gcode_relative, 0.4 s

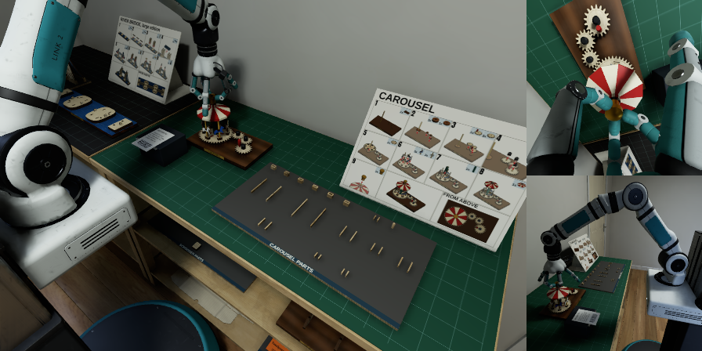R 634 136 165, 0 0 -100, -26 96 0, 20, tips 0 -18 132, 105 -34 136, 11 14 132, -11 15 132, -105 -34 136. Base. Camera -31 -570 644, 61 45 -65, 60 -80 1

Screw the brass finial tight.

G91 G1 X0.1 Y0.3 Z-0.2 A-0.2 B0.1 C-44.3 S5.9
M100 (index) -7.6 2.2 4.4
M100 (little) 6.6 2.2 4.5
